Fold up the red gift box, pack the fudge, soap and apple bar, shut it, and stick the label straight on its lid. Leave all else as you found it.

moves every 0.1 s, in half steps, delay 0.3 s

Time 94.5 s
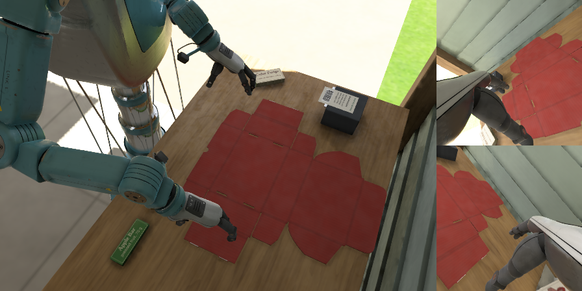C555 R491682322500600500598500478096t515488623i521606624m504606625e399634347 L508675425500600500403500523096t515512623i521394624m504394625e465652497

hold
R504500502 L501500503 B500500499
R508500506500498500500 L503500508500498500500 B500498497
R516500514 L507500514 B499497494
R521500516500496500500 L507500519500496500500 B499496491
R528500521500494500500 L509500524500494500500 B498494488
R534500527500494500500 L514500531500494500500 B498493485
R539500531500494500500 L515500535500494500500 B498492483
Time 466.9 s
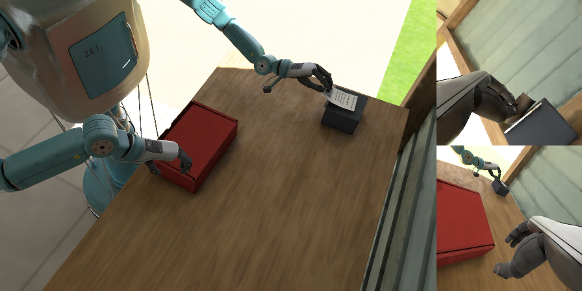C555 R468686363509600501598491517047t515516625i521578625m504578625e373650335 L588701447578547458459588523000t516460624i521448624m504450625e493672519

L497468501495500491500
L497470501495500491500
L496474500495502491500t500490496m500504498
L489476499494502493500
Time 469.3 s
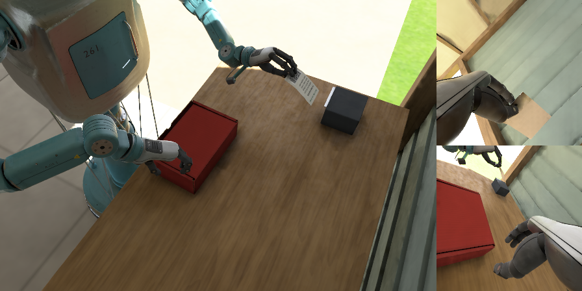C555 R468686363509600502598491517047t515516625i521578625m504578625e373650335 L552677440582529451480595524000t515460623i521448624m504450625e480675535

L428498474501502498500t499490496
L427500473501500498500
L426502470501500498500
L427504467
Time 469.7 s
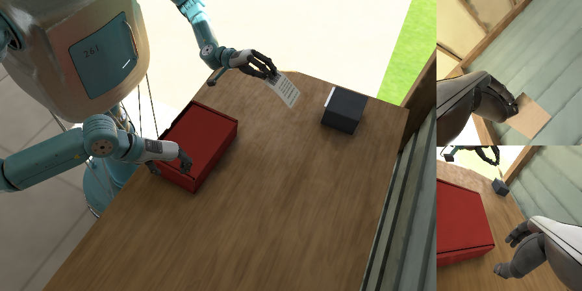C555 R468686363509600501598491517047t515516625i521578625m504578625e373650335 L536675434582529450483595527000t515460623i521448624m504450625e474678535

L428506465
L427506462498500499500
L428506460
L428508460499502497500
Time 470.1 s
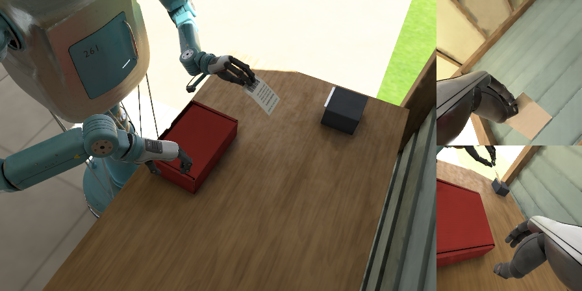C555 R468686363509600501598491517047t515516625i521578625m504578625e373650335 L520675428582528450484595527000t515460623i521448624m504450625e466684531

L427510462
L428512465
L430516466498500499500
L433516465
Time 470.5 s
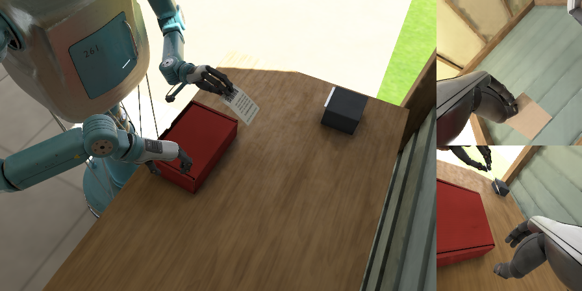C555 R468686363509600501598491517047t515516625i521578625m504578625e373650335 L504676419582527450485595527000t515460623i521448624m504450625e457690523

L434516465
L437518469499500497500
L440522472
L444536474
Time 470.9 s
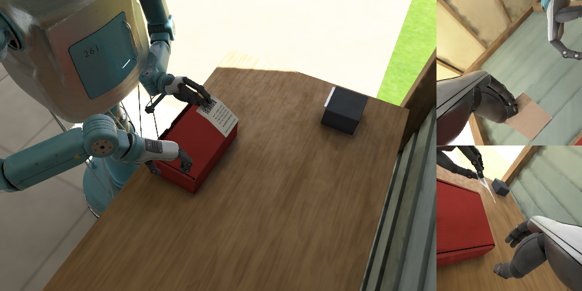C555 R468686363509600501598491517047t515516625i521578625m504578625e373650335 L489679412583526450486596526000t515460623i521448624m504450625e448693515

L451546477499502497500
L471532487
L491512496
hold
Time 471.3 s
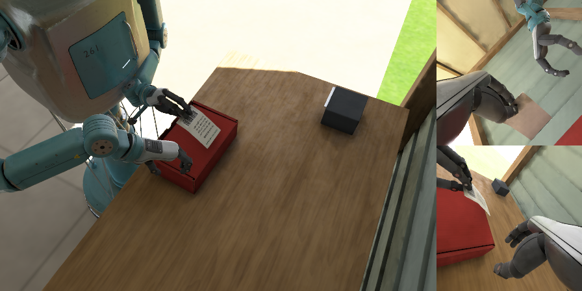C555 R468686363509600501598491517047t515516625i521578625m504578625e373650335 L475685405583524450487596525000t515460623i521448624m504450625e442694508

L500500500
Lt499491497i500506497
L506502496
L510504493500502500500
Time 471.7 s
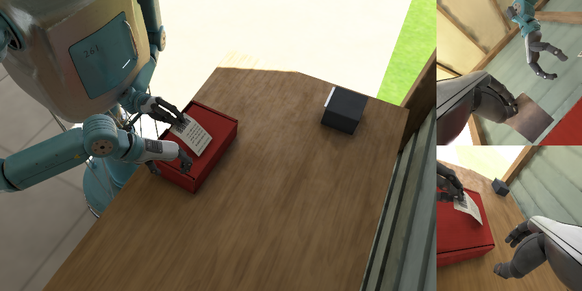C555 R468686363509600501598491517047t515516625i521578625m504578625e373650335 L471689404583523449489596525000t515460623i521448624m504450625e441694506

L509506495
L503508497
L499510497503502503500
L496510500505502509500
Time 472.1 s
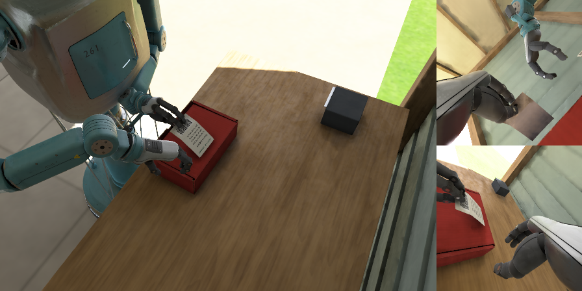C555 R468686363509600501598491517047t515516625i521578625m504578625e373650335 L472689403583523449489596525000t515460623i521448624m504450625e442694506

L494510504508500512500
L494510504508500512500
L494512504506500511500
L494512504507500510500
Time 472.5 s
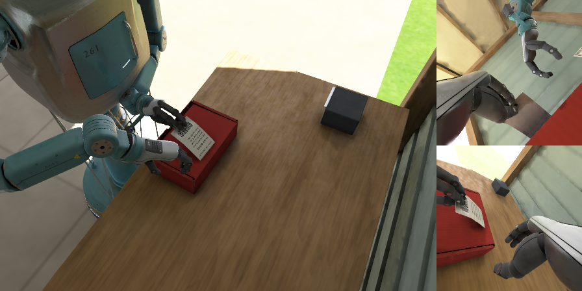C555 R468686363509600501598491517047t515516625i521578625m504578625e373650335 L473692402581526448486595527000t515460623i521448624m504450625e441694506

L494510504506500507500
L494512504504500506500
L495514502502500505500
L497512501502500505500
